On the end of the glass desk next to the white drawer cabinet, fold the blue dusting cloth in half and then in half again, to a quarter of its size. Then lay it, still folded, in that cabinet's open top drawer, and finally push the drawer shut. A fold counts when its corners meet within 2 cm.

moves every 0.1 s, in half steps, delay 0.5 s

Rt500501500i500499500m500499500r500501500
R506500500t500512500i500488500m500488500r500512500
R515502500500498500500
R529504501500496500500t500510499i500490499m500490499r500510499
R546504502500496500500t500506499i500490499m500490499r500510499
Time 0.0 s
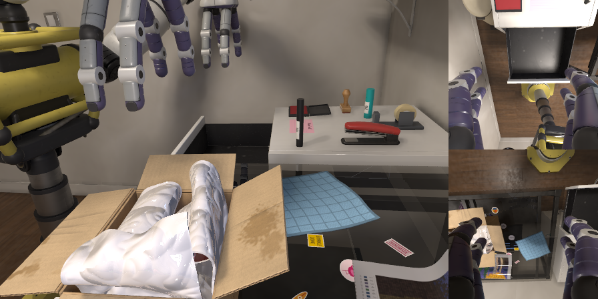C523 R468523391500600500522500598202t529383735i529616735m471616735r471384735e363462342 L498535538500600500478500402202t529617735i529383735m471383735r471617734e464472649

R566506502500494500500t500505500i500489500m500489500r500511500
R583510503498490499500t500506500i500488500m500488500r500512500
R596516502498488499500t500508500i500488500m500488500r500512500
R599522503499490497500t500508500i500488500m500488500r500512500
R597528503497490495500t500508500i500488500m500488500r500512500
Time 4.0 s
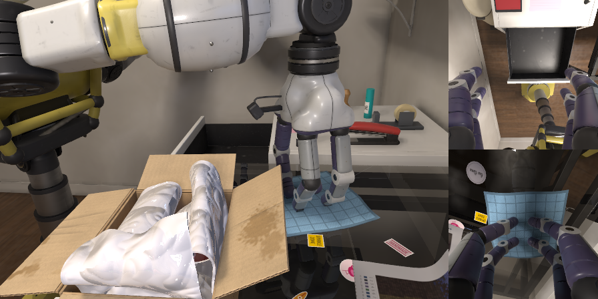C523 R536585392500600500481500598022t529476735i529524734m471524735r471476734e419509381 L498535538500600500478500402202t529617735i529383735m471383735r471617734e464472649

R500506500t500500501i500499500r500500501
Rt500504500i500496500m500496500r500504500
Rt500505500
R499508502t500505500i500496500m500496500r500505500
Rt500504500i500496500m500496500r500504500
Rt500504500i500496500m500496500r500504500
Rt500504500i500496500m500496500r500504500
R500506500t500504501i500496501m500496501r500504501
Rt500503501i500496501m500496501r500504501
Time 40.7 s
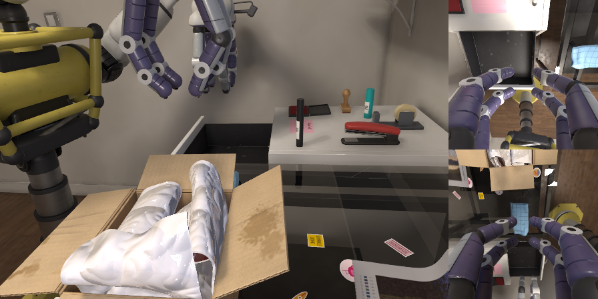C523 R481524388500600501402500518028t530473735i529527734m471527734r471473735e376472343 L493547477499600502480502402045t529535735i529464734m471464734r471535734e476459589

R495492400 L491522395497498497500
R497494413 L493524395
R497494430 L492526397
R498494453e494494498 L492536405
R499496470e492488504 L492546410
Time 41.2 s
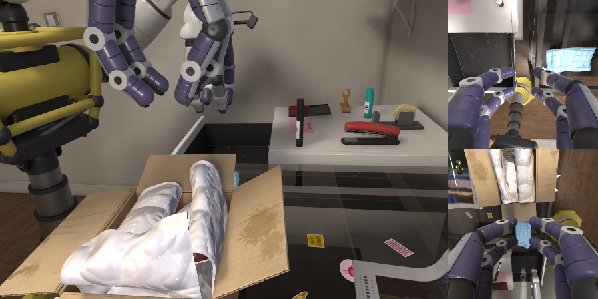C523 R480520359500600501402500518028t530473735i529527734m471527734r471473735e370475336 L490552448499600502481501402045t529535735i529464734m471464734r471535734e475462560

R500498487e495490503 L495550427
Re497494501 L498546447
R501500503498500499500 L499532464
R499500502 L498520479
L501510490
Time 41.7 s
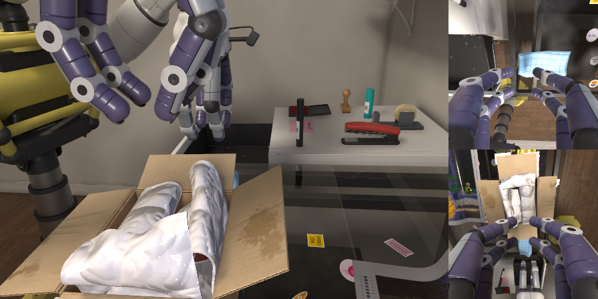C523 R479519340500600502402500518028t530473735i529527734m471527734r471473735e369476335 L487559422498600502482502402045t529535735i529464734m471464734r471535734e472469537

hold
hold
hold
L501502498
L502524492498498499500
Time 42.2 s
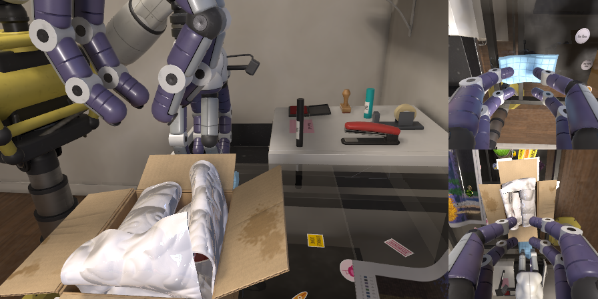C523 R479518339500600500402500518028t530473735i529527734m471527734r471473735e368475335 L486569409499600502482501402045t529535735i529464734m471464734r471535734e470477524

L504550487498494499500
L505560485500492500500
L505552485500494500500
L503538490498496499500
L501524496
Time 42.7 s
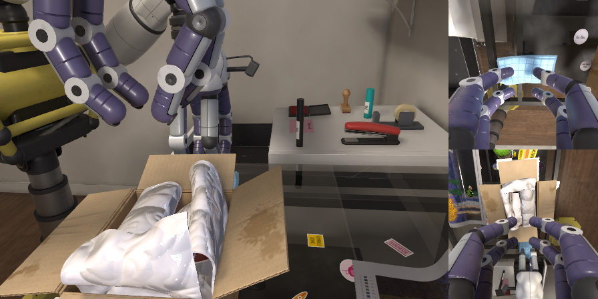C523 R479518338500600500402500518028t530473735i529527734m471527734r471473735e368475335 L487570408500600500482500402045t529535735i529464734m471464734r471535734e470478524

L500516500
L500510500
L502506501
L500508500
L500506500
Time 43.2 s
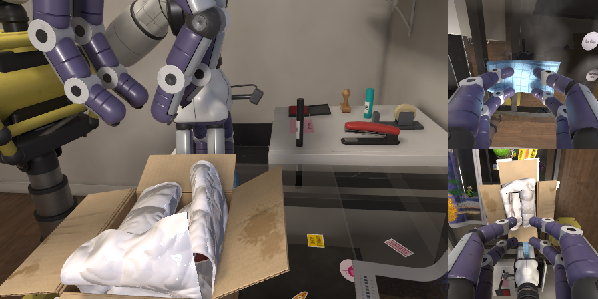C523 R479518338500600500402500518028t530473735i529527734m471527734r471473735e368475335 L488583405500600500487500401045t529535735i529464734m471464734r471535734e472484521

Lt500495500i500504501m500503501r500496501
Lt500494500m500504501
Lt500494499i500505500m500504500r500495500
Lt500494500i500505500m500505500r500494500
Lt500495500i500505500m500505500r500495500
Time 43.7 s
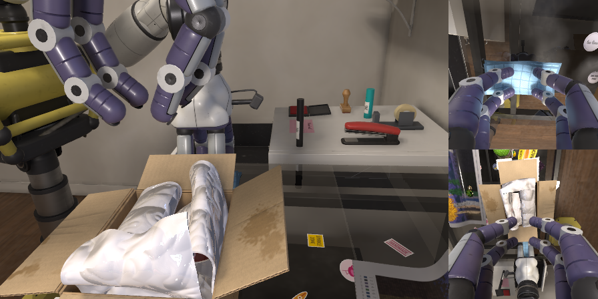C523 R479518339500600500402500518028t530473735i529527734m471527734r471473735e368475335 L488585405500600499487499401045t529535735i529465734m471465734r471535734e472484521

Lt500495500i500505500m500504500r500495500
Lt500495500i500505500m500504500r500495500
Lt500495500i500504500m500504500r500495500
Lt500495500i500504500m500504500r500496500
Lt500495500i500504500m500504500r500496500
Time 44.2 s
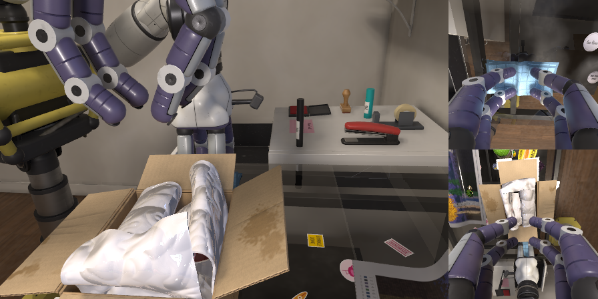C523 R479518339500600500402500518028t530473735i529527734m471527734r471473735e368475335 L488585404500600499487499401030t529527735i529471734m471471734r471528734e472484521

Lt500495500i500504500r500496500
Lt500496501i500504501m500503501r500496501
Lt500496501i500504501m500503501r500496501
Lt500495500i500504500m500504500r500496500
Lt500494500i500505500m500505500r500495500
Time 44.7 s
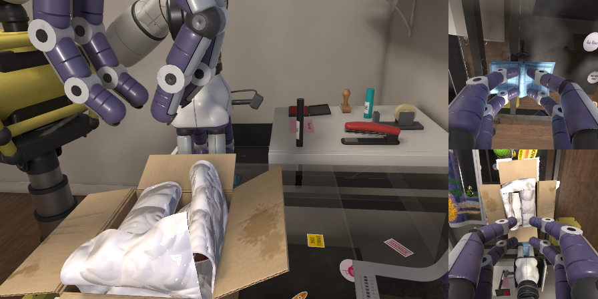C523 R479518339500600500402500518028t530473735i529527734m471527734r471473735e368475335 L488585404500600499487499401014t529518734i529479734m471478734r471521734e472484521

Lt500494499i500506500m500504500r500495500
Lt500499499i500501499m500504500r500495500
Li500501499m500505500r500494500
Lm500506500r500494500
Lt500494498i500508497m500506497r500494497
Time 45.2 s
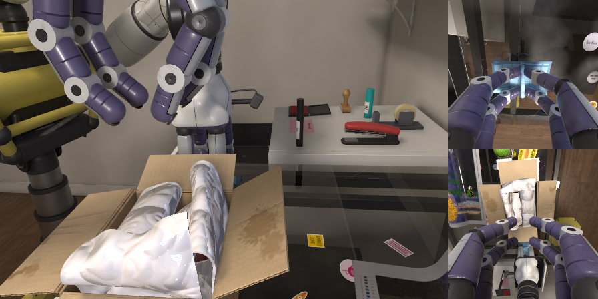C523 R479518339500600500402500518028t530473735i529527734m471527734r471473735e368475335 L488585404500600499487499401002t529511735i529484735m471483734r471514734e472484521

L499508502t500486494i500520492m500519491r500481490
L499506502t500478489i500532485m500530484r500469483
Lt500475488i500535483m500534483r500466482
hold
L500506500
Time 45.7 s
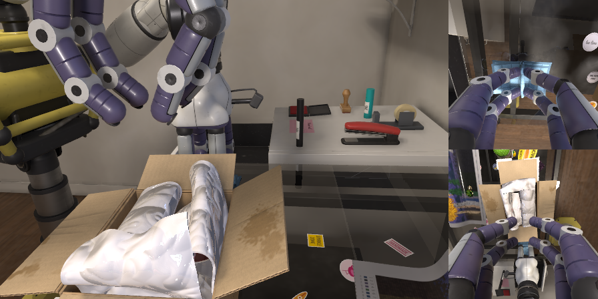C523 R479518339500600500402500518028t530473735i529527734m471527734r471473735e368475335 L488584404500600499487499401002t529511735i529483735m471485736r471511736e472484521

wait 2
L500500500e506510500
Le518528503
Le527542506
L500502500e527546506
Le526550504
